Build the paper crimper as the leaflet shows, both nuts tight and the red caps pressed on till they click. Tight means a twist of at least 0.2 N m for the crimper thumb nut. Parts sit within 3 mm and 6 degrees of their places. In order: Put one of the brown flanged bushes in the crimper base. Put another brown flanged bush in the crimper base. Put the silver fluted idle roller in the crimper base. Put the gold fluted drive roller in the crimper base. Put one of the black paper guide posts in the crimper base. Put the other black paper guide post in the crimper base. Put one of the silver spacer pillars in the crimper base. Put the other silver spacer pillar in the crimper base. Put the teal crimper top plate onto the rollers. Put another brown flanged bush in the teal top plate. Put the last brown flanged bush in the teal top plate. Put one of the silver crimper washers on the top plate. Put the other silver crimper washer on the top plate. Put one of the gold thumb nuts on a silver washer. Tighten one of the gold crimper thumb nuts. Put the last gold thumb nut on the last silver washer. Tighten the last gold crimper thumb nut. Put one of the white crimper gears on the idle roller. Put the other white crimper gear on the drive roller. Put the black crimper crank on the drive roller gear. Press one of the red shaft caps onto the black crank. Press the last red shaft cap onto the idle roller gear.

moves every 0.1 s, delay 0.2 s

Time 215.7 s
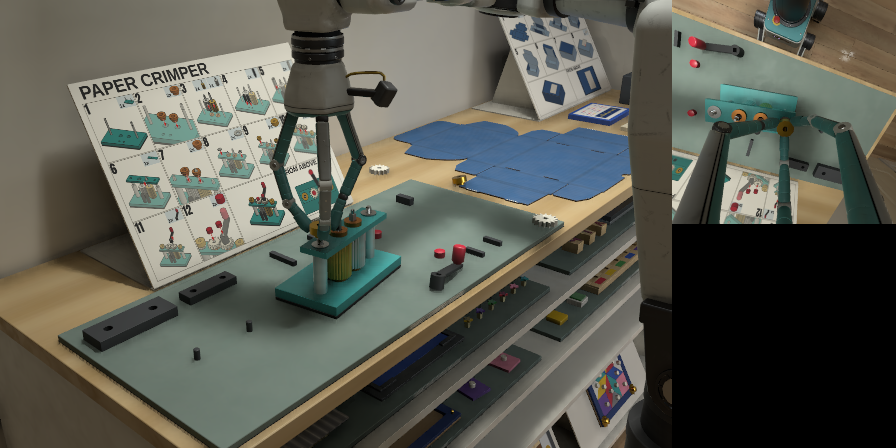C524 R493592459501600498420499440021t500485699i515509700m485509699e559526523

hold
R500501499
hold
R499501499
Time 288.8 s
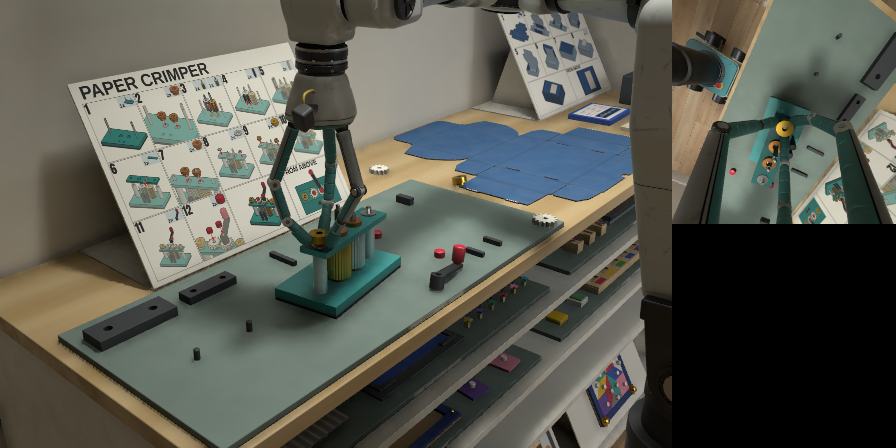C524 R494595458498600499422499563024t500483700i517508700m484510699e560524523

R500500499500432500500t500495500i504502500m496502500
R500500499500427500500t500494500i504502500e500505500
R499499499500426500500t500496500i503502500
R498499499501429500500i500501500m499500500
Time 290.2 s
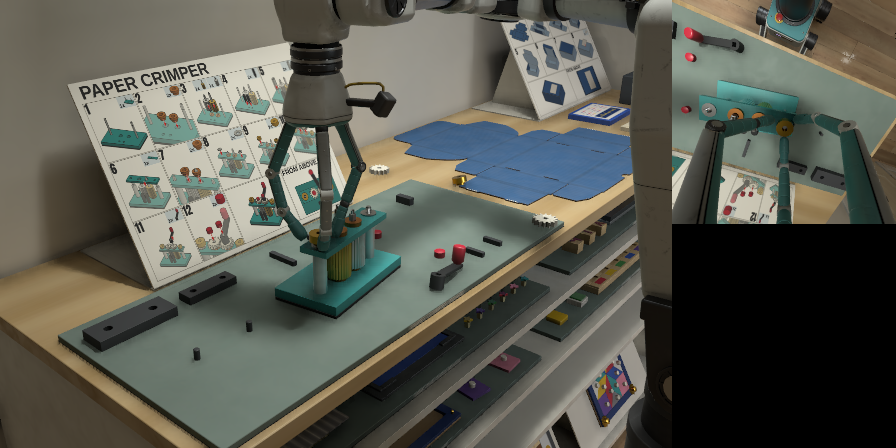C524 R493595459500600498422499437034t500477700i521511700m480512699e559527523

R500499498501520500500t500505500i495497500m504498500
R500499498501527500500t500505500i499500500m504498500
R500499499500530500500t500502500i497499499m501499500
R500499499500532500500t500509497i487493495m510493496e502495501
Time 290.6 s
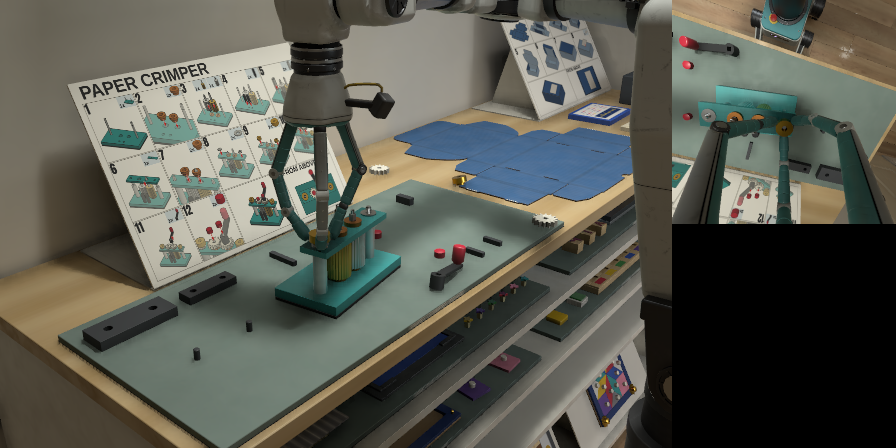C524 R493595459500600498414499449024t500483700i517509700m484510700e559527523

R500499499500532500500t500516494i478488491m518488492
R501498499500532500500t500516494m518487492
R501498499500532500500m516487493
R500498499500532500500
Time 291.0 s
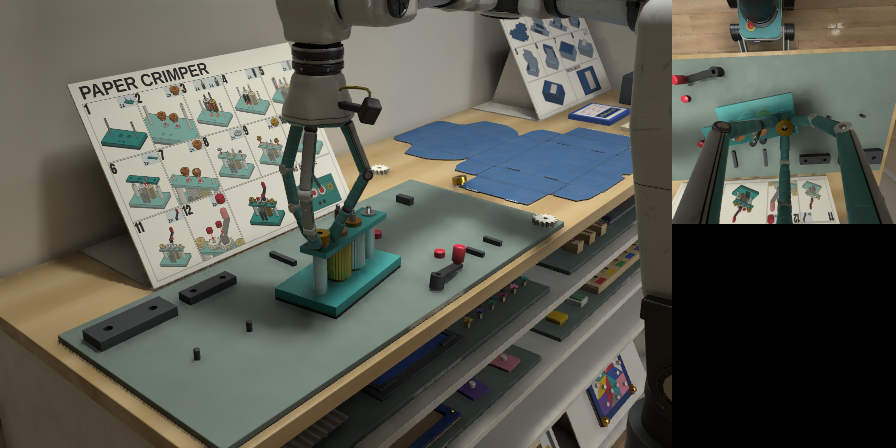C524 R493595459499600498402499482020t500484699i515509699m487510699e560525523

R500498498500532500500i480488492
R500498498500531500500t500516494i479487491m517486492
R500498498500531500500t500515495i480488492m516487493
R501498498500532500500i481488492
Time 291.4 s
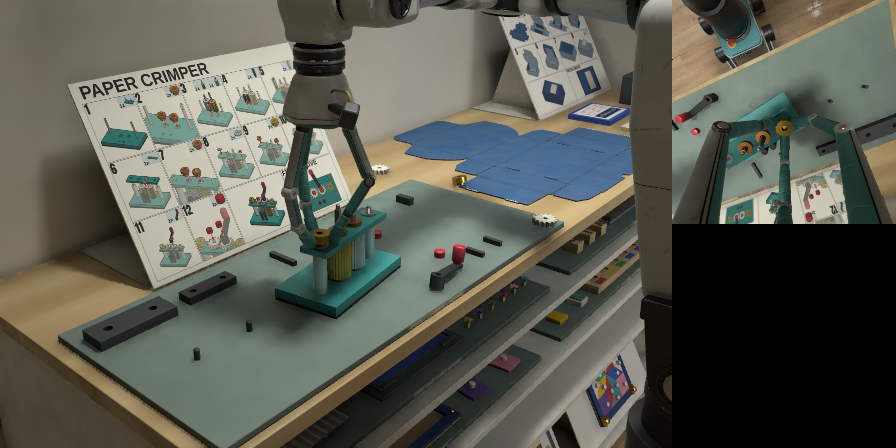C524 R494595459499600498402499519020t500484699i515509699m487509699e560525523

R501498498500532500500
R501498498500532500500
R501498498501530500500e500496500
R501498498501522500500
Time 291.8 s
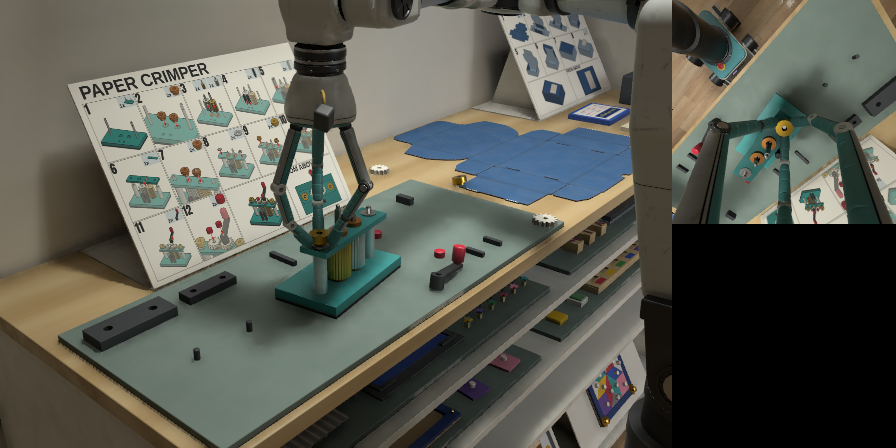C524 R494595458498600499415499552020t500484699i515509699m487509699e560525523

Rm515486493
hold
hold
hold
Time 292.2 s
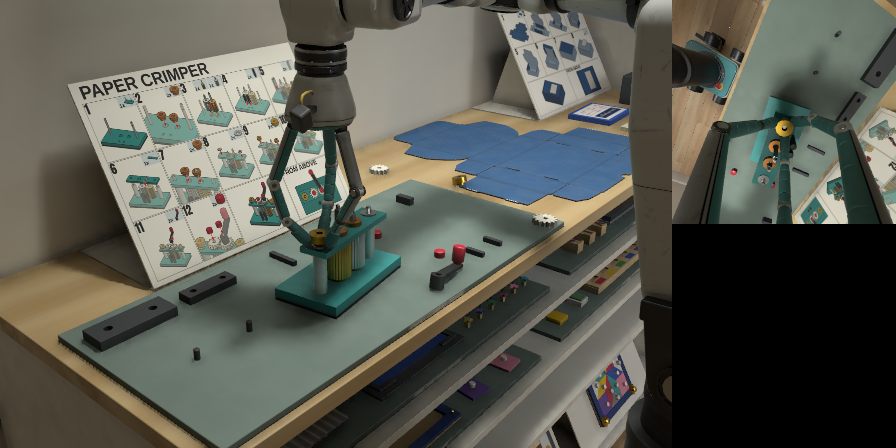C524 R494595458498600500429499571020t500484699i515509699m486509699e559524523

R500498498500499500500t500512496i484490494m513488494
R500498498500496500500t500504498i495497498m504496498
R500498499500489500500t500499500i501500500m499500500
R501499499500478500500t500499500i501501500m499501500
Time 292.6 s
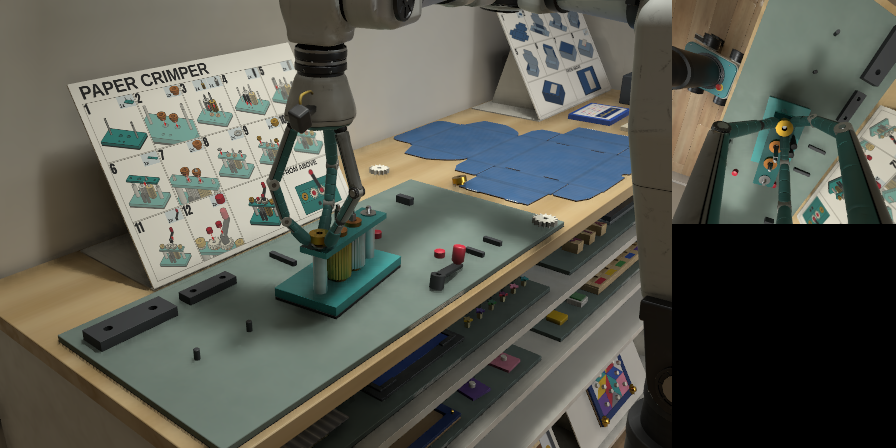C524 R494595458498600500429499570021t500484699i515509700m486509699e559524523

R500499499500460500500t500498500i502500500m499501500
R500499499500443500500t500498500i502500500m498501500e502504502
R499499499500432500500t500495500i504501500m496502500
R499499499500427500500
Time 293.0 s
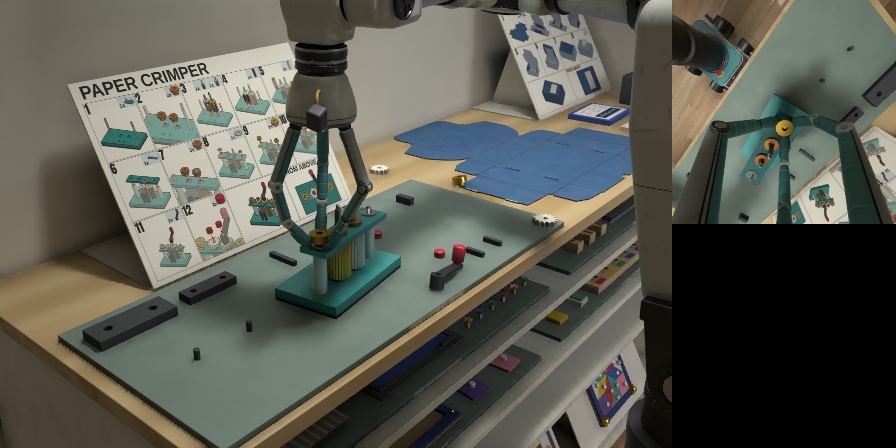C524 R494595459498600499408499538026t500481699i518510700m484510699e560525523

R499499499500426500500i502501500m497501500
R499499499500429500500t500499500e499503499
R500499499500449500500
R500499498501472500500
